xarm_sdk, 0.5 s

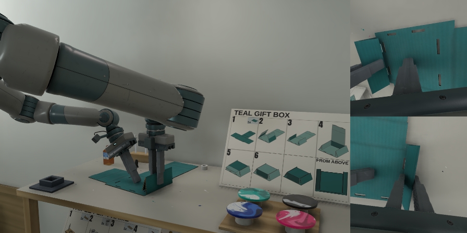R 636 -29 33, 0 -1 -100, 17 -99 1, 19. L 618 66 16, 10 -54 -83, -14 82 -55, 0. Base. Camera -81 -884 421, 68 72 -15, 73 -69 -1
right.set_servo_cartesian([636.0, -29.2, 32.9, 179.7, -0.1, 9.6])
right.set_gripper_position(126)
left.set_servo_cartesian([617.6, 65.7, 15.8, -146.6, 0.4, -170.2])
left.set_gripper_position(0)
base.move(0.0, 0.0, 0.0)

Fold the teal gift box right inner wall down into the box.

right.set_servo_cartesian([634.6, -20.3, 26.3, 180.1, -0.1, 9.6])
right.set_gripper_position(93)
left.set_servo_cartesian([616.9, 63.3, 2.0, -147.0, 0.0, -170.4])
left.set_gripper_position(3)
base.move(0.0, 0.1, 0.0)
